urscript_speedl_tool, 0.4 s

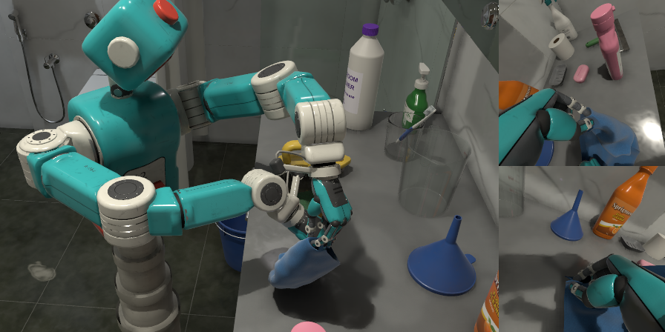R 130 593 616, 25 89 38, 83 1 -56, 0, tips 10 27 81, 11 37 82, 5 29 42, -6 28 37, -14 28 33. L 91 480 501, -33 94 -3, -63 -20 75, 0, tips 8 -26 81, 11 -36 82, 4 -30 42, -6 -28 37, -14 -28 34. Camera 654, 0 58 82, 100 -1 0

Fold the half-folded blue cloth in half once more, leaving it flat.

speedl(in_tool([-0.035, 0.064, 0.059, 0.00, 0.00, 0.00]), a=5) # right
rq_move(255) # right
set_thumb([0.000, 0.000, 0.000]) # right
set_index([0.000, 0.000, 0.000]) # right
set_middle([0.000, 0.000, 0.000]) # right
set_ring([0.000, 0.000, 0.000]) # right
set_little([0.000, 0.000, 0.000]) # right
speedl(in_tool([-0.047, -0.069, 0.050, 0.00, 0.00, 0.00]), a=5) # left
rq_move(255) # left
set_thumb([0.000, 0.000, 0.000]) # left
set_index([0.000, 0.000, 0.000]) # left
set_middle([0.000, 0.000, 0.000]) # left
set_ring([0.000, 0.000, 0.000]) # left
set_little([0.000, 0.000, 0.000]) # left
